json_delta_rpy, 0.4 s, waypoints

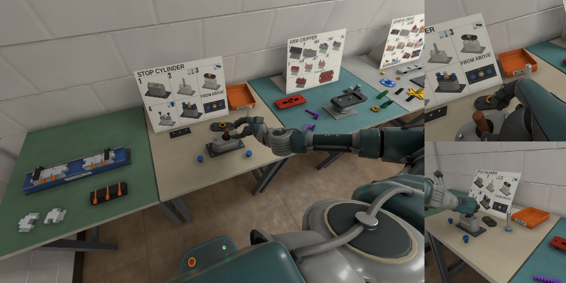R 491 -267 134, 42 60 -68, 82 -57 0, 44, tips 15 18 124, 24 77 125, 6 76 126, -10 40 66, -22 39 60. Base. Head -20 55. Camera 119 -31 671, 54 -19 -82, -34 -94 0

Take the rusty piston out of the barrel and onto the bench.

{"arm": {"position": {"x": 14.9, "y": 23.0, "z": -24.9}, "rotation": {"roll": 0.0, "pitch": 0.1, "yaw": -0.1}, "thumb": {"thumb_x": 0.1, "thumb_y": -0.3, "thumb_z": 0.0}, "index": {"index_x": 0.0, "index_y": 0.2, "index_z": 0.0}, "middle": {"middle_x": -0.3, "middle_y": 0.1, "middle_z": -0.3}, "ring": {"ring_x": 0.0, "ring_y": 0.0, "ring_z": 0.1}, "little": {"little_x": 0.2, "little_y": 0.0, "little_z": 0.1}}}
